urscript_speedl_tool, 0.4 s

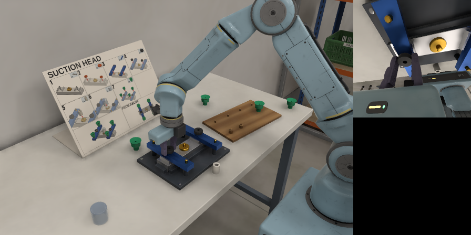R -14 601 797, 0 100 0, 69 -1 72, 28. Base. Camera 1535, 0 53 85, 100 0 0

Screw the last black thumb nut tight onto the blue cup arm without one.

speedl(in_tool([-0.020, -0.008, -0.002, 0.00, 0.00, 1.23]), a=5)
rq_move(183)
set_base([0.000, 0.000, 0.000])
